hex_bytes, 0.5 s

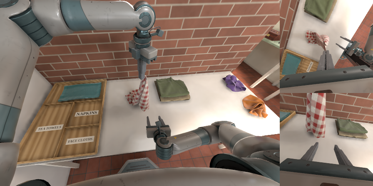R 95 650 303, -4 58 81, 100 0 5, 70. L 9 356 404, 0 100 0, 65 0 -76, 2. Base. Head -7 51. Camera 1575, 0 78 63, 100 0 0

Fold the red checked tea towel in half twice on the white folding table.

8207AF7F579880D84A7438067F87E08008063FAFDE800800800800800
